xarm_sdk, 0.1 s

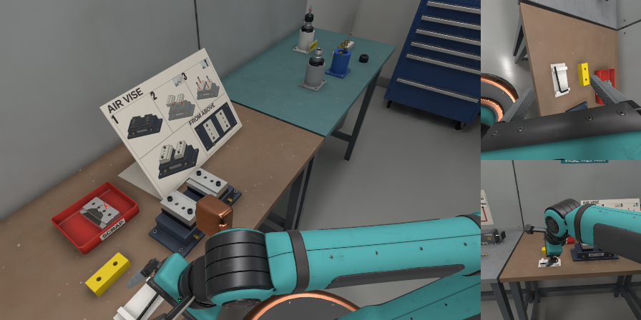R 368 110 986, 62 13 -78, 79 -12 61, 109. Camera 165 256 1525, 25 -69 -68, -94 -34 0
arm.set_servo_cartesian([367.8, 109.8, 986.3, 142.1, -10.1, 88.9])
arm.set_gripper_position(842)

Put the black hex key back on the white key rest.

arm.set_servo_cartesian([346.0, 118.8, 1031.3, 135.0, -17.3, 95.6])
arm.set_gripper_position(850)
